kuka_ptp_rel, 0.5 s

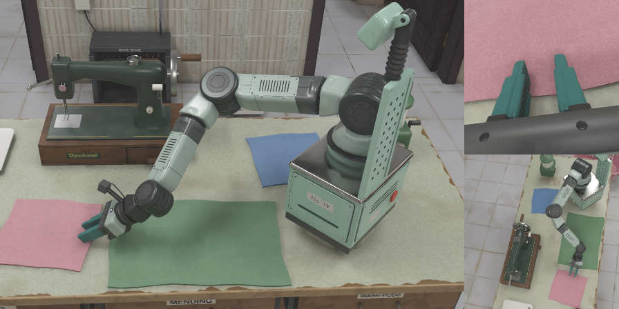R joints -17 96 59 84 22 -54 106, 451 489 821, 64 48 -60, 60 -80 0, 29. Camera -509 1120 1951, 49 -62 -61, -76 -65 5

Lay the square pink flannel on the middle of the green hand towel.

PTP_REL {A1 0.29, A2 -0.13, A3 -0.15, A4 1.23, A5 -0.16, A6 -0.92, A7 0.31}
GRIP(19.5)
